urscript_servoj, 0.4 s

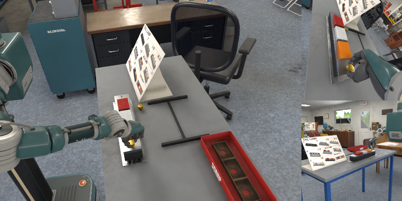R joints 102 66 -123 104 112 -35 -36, 505 -214 93, 0 -1 -100, 53 85 -1, 19, tips 15 30 124, 24 64 125, 6 65 124, -10 42 56, -22 41 51. Torso joints 730. Base. Camera 547 -892 828, 5 78 -62, 99 -11 -5
servoj([1.7886, 1.1460, -2.1549, 1.8166, 1.9490, -0.6061, -0.6209])
rq_move(204)
set_thumb([0.015, 0.030, 0.124])
set_index([0.024, 0.064, 0.125])
set_middle([0.006, 0.065, 0.124])
set_ring([-0.010, 0.042, 0.056])
set_little([-0.022, 0.041, 0.051])
set_torso([0.730])
set_base([0.000, 0.000, 0.0000])

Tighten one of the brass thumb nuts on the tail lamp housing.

servoj([1.8187, 1.1835, -2.1971, 1.9944, 1.1927, -0.5668, 0.4533])
rq_move(244)
set_thumb([0.019, 0.061, 0.110])
set_index([0.021, 0.049, 0.119])
set_middle([0.006, 0.050, 0.118])
set_ring([-0.011, 0.042, 0.056])
set_little([-0.021, 0.041, 0.051])
set_base([0.000, 0.000, -0.0003])
